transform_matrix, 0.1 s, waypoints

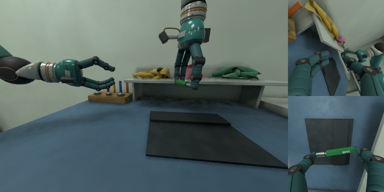R 499 42 989, 0 0 -100, 93 36 0, 98, tips 0 -57 147, 12 51 148, -12 64 147. L 462 295 1002, 72 -69 -6, -32 -41 85, 33, tips 0 26 146, 12 -25 146, -12 -25 147. Base. Head 24 14. Camera 188 38 1015, 88 40 -25, 41 -91 0
right matrix: -0.363 0.932 0.004 0.499 0.932 0.363 -0.002 0.042 -0.003 0.003 -1.000 0.989; gripper: 0.098; thumb: 0.000 -0.057 0.147; index: 0.012 0.051 0.148; middle: -0.012 0.064 0.147
left matrix: 0.617 -0.319 0.719 0.462 0.594 -0.410 -0.692 0.295 0.515 0.855 -0.063 1.002; gripper: 0.033; thumb: 0.000 0.026 0.146; index: 0.012 -0.025 0.146; middle: -0.012 -0.025 0.147
base: 0.000 0.000 0.000
head: 0.420 0.248

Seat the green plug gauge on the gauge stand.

right matrix: -0.366 0.930 0.005 0.493 0.930 0.366 0.000 0.075 -0.002 0.004 -1.000 0.999; gripper: 0.083; thumb: 0.000 -0.053 0.147; index: 0.012 0.045 0.148
left matrix: 0.747 -0.193 0.636 0.453 0.602 -0.208 -0.771 0.237 0.281 0.959 -0.039 1.003; index: 0.012 -0.024 0.146
head: 0.417 0.248
